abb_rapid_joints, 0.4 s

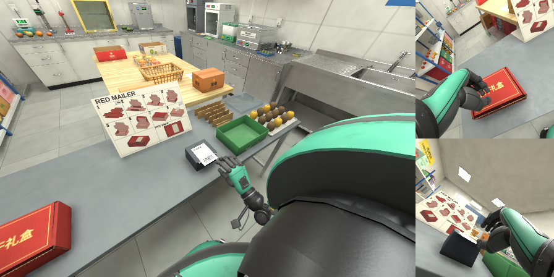R joints 18 75 -94 115 -92 -94 140, 318 -289 112, 93 0 -37, 37 0 93, 28, tips 15 25 125, 21 68 126, 4 66 126, -13 67 121, -27 69 109. L joints -9 135 -26 123 -22 1 159, 410 371 202, -2 -17 -98, -100 0 2, 8, tips 15 -35 125, 21 -58 125, 4 -58 125, -13 -59 122, -27 -61 110. Torso joints 314. Base. Head -36 42. Camera 93 -49 593, 56 -43 -70, -58 -81 3
T_ROB_R: MoveAbsJ [18.2,74.6,-94.2,114.8,-92.3,-93.9,139.6], vmax, fine, tool0;
T_ROB_R: g_MoveTo 27.7;
T_ROB_R: Set_thumb [15.2,24.7,125.0];
T_ROB_R: Set_index [21.2,68.2,125.9];
T_ROB_R: Set_middle [3.7,66.4,125.6];
T_ROB_R: Set_ring [-12.8,66.5,121.3];
T_ROB_R: Set_little [-27.4,69.4,109.0];
T_ROB_L: MoveAbsJ [-8.9,134.8,-25.8,122.7,-22.4,1.4,158.5], vmax, fine, tool0;
T_ROB_L: g_MoveTo 8.1;
T_ROB_L: Set_thumb [14.6,-35.2,124.6];
T_ROB_L: Set_index [21.0,-58.2,125.1];
T_ROB_L: Set_middle [3.5,-58.4,125.1];
T_ROB_L: Set_ring [-12.7,-59.0,121.6];
T_ROB_L: Set_little [-27.2,-61.1,109.6];
Set_torso [313.8];
Set_base [0.0,0.0,0.0];
Set_head [-35.5,42.1];

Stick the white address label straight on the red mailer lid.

T_ROB_R: MoveAbsJ [17.6,70.6,-94.0,109.5,-91.9,-94.2,140.9], vmax, fine, tool0;
T_ROB_R: g_MoveTo 22.3;
T_ROB_R: Set_thumb [15.2,27.8,124.8];
T_ROB_R: Set_index [21.2,65.6,125.9];
T_ROB_R: Set_middle [3.7,65.8,125.4];
T_ROB_R: Set_ring [-12.8,66.3,121.3];
T_ROB_R: Set_little [-27.5,69.0,108.9];
T_ROB_L: g_MoveTo 8.0;
T_ROB_L: Set_index [21.2,-57.5,125.3];
T_ROB_L: Set_middle [3.5,-58.5,125.0];
